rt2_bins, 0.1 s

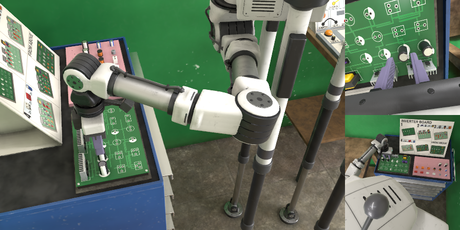R 564 314 1030, 1 1 -100, -32 95 1, 31. Base. Camera 308 914 1732, 8 -71 -70, -100 -10 -2

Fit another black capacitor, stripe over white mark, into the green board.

0 130 122 131 128 128 128 184 128 128 128
